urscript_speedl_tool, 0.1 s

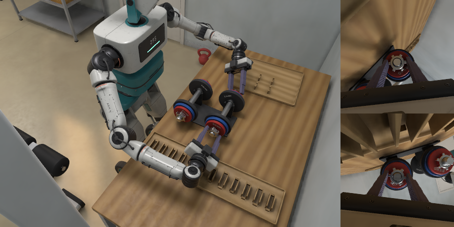R 165 903 659, 40 23 89, -78 -42 46, 55. L 305 901 899, -14 41 -90, 65 -65 -39, 55. Base. Camera 988, -1 76 65, 100 1 0

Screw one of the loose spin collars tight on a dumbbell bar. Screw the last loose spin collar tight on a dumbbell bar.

speedl(in_tool([-0.008, 0.006, -0.002, -0.08, -0.04, 0.23]), a=5) # right
rq_move(164) # right
speedl(in_tool([0.000, -0.002, 0.000, -0.14, -0.02, 0.19]), a=5) # left
rq_move(164) # left
set_base([0.000, 0.000, 0.00])
